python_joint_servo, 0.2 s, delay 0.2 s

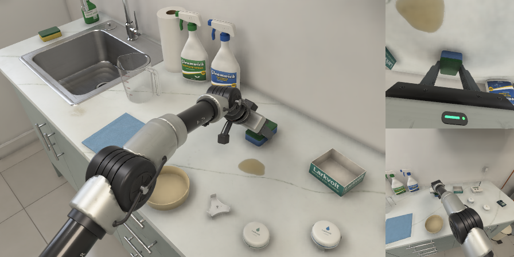R joints -14 69 -2 37 -9 38 17, 864 167 27, 62 2 -79, -4 100 0, 58. Torso joints 180. Camera 203 -322 769, 47 58 -67, 74 -67 -7
arm.servo_j([-0.247, 1.197, -0.041, 0.642, -0.152, 0.657, 0.295])
arm.gripper.move(0.058)
torso.move(0.180)

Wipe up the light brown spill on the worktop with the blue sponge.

arm.servo_j([-0.246, 1.200, -0.040, 0.638, -0.152, 0.659, 0.294])
arm.gripper.move(0.044)
